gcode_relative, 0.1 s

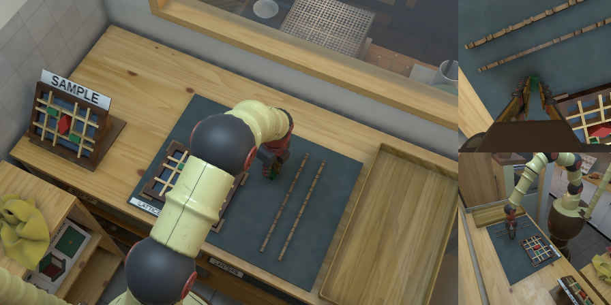R 620 83 49, 1 0 -100, -99 13 -1, 18. Camera 77 -187 1352, 35 28 -89, 59 -81 -2

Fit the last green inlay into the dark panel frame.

G91 G1 X-0.2 Y0.3 Z9.4 A0.0 B0.0 C0.0 S0.4
